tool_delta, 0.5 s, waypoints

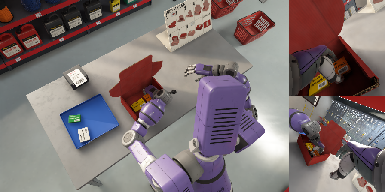R 336 1024 622, -33 94 11, -89 -34 29, 58, tips 15 11 125, 21 83 125, 4 83 125, -13 84 122. L 115 1204 586, -2 100 3, 60 4 -80, 53, tips 15 -12 124, 21 -79 125, 3 -80 126, -12 -80 122. Base. Camera 1235, 5 90 43, 100 -6 0

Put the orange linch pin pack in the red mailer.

R500500500t500500500i499501500m499501500 L500501510500500500485t501477496i500513498m500507499r500503500 B500500500
